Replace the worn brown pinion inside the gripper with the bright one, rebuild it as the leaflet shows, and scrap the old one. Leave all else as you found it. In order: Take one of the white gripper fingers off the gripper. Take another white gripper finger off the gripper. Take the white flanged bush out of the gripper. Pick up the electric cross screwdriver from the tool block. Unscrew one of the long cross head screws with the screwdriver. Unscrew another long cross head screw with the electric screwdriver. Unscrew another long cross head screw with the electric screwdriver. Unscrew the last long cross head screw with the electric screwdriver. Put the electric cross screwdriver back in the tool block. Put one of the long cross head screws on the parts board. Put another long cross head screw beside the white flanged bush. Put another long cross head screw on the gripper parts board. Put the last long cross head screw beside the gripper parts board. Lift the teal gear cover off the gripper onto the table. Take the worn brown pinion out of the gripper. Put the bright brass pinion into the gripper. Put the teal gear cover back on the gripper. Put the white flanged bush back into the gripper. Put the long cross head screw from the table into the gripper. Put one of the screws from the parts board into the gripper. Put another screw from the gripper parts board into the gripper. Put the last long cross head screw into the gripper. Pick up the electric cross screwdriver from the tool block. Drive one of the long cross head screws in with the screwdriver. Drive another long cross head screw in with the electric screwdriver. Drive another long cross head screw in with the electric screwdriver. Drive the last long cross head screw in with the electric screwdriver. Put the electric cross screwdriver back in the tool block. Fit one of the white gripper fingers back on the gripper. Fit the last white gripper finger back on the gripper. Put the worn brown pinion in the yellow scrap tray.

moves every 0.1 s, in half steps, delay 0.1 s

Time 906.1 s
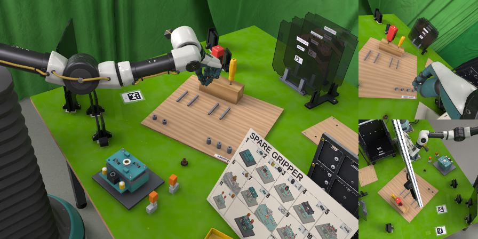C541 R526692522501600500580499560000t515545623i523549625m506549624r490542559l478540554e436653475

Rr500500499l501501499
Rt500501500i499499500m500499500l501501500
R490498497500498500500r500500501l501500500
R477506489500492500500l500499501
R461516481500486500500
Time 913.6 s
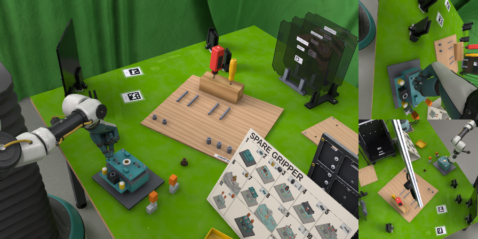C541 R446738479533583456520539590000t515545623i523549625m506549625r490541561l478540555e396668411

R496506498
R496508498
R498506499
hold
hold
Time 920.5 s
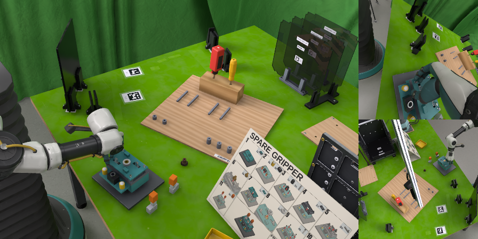C541 R446742479504598480499520598027t515526624i524569627m507567625r490540566l479539559e397668411

R512460508
R519458507
R520464505
R511478505
hold
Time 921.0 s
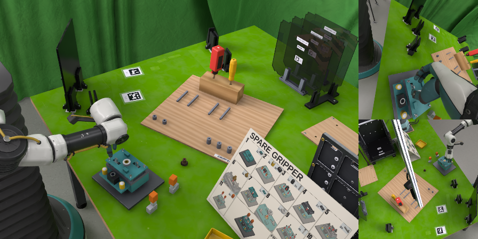C541 R450733480504598480499520598026t515526624i524568626m507567625r490540566l479539559e401662411

hold
R499498502
R501496503
R511486505502502501500
R525474508506506501500
R543460512511510501500
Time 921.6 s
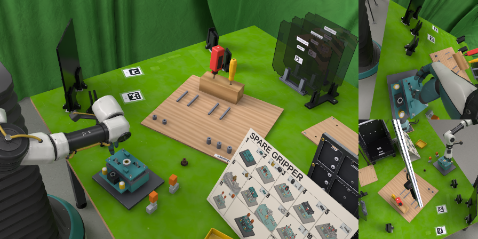C541 R452731481503598481500519598026t515526624i524568626m507567625r490540566l479539559e402662411

R552448517513512502500
R559442520513514500500
R561442521513514500500
R561444521513514500500
R558444522513512500500
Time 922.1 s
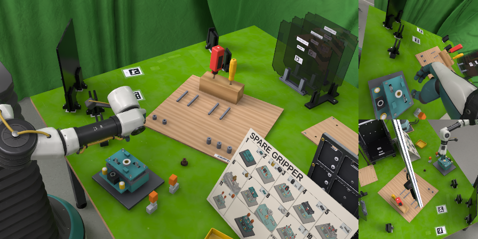C541 R466718485501600492511508599026t515526624i524568626m507567625r490540566l479539559e407662415

R549452518511510501500
R535466511509508500500
R518480504
hold
hold
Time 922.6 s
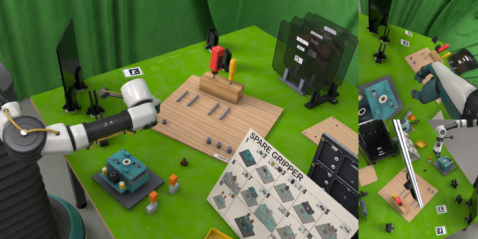C541 R476709488500600500517500598026t515526624i524568626m507567625r490540566l479539559e411664420

hold
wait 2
R500496504
R503492508504502497500
R510488516509502495500
R516482521512502493500
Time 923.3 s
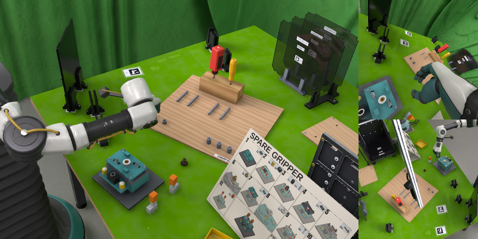C541 R476709489501600501518499598026t515526624i524568626m507567625r490540566l479539559e411664420

R523476529517504488500
R531470537520508486500
R537462543526508484500
R545452544529510481500
R551446545533514478500
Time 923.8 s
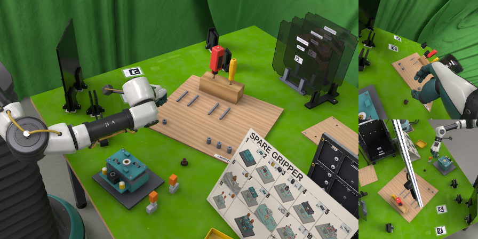C541 R483703497511598516521482596026t515526624i524568626m507567625r490540566l479539559e412667423

R556436545537518476500
R559428543537520476500
R566420537539524475500
R573414529542528474500
R573412518542532474500
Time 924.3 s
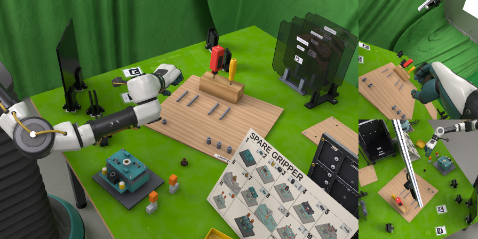C541 R500686509534584542528448581026t515526624i524568626m507567625r490540566l479539559e413671429

R576406508543536476500
R578410496541540480500
R577416484542544483500
R574424472542548487500
R572436462541552493500
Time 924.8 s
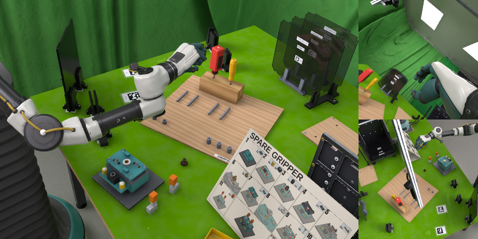C541 R521663510563557553536418545026t515526624i524568626m507567625r490540566l479539559e416676439

R569450456538552501500
R561466452535552506500
R552482452533552514500
R544500455532550520500
R535518466529546528500
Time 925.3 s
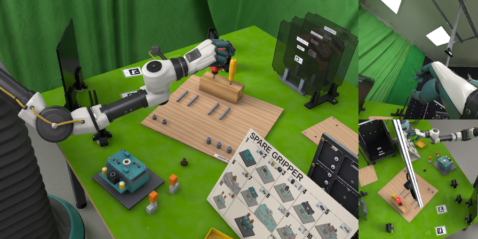C541 R540653498582544536548412497026t515526624i524568626m507567625r490540566l479539559e419678453

R525534472524542532500
R515548483521538539500
R505560494518534545500
R494568504512526548500
R485578508504516555500
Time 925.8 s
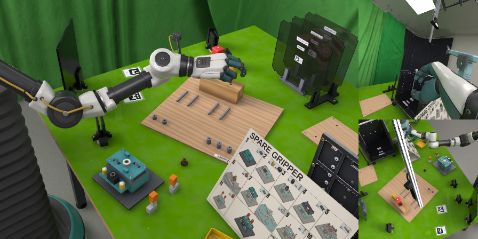C541 R546664491575563519565435460026t515526624i524568626m507567625r490540566l479539559e422678468

R479578510492504556500
R477572506484494555500
R476560504482486547500
R476550499482480540500
R478540496483478534500
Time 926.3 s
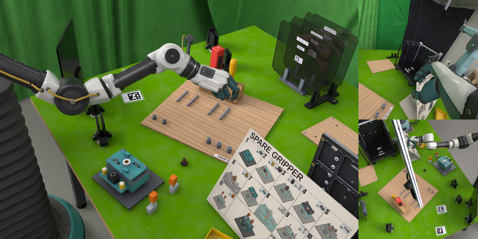C541 R541685492539591511586467462026t515526624i524568626m507567625r490540566l479539559e425673477

R478532494485476531500
R477528497488476525500
R479524498489478522500
R480520499490480520500
R482514500492480516500
